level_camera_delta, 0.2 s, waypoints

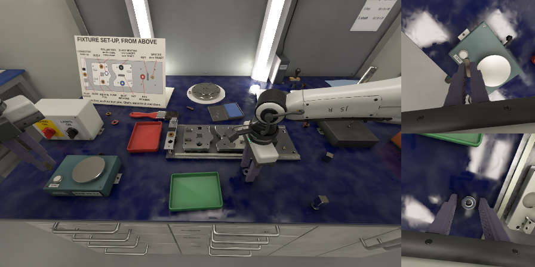R 153 473 290, 0 100 0, -11 0 99, 44. L -404 360 244, 0 100 0, 55 0 83, 9. Base. Head 0 46. Camera 488, 0 72 70, 100 0 0

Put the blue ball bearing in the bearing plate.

R500500500500500500495 L500500500500500500498 B500500500
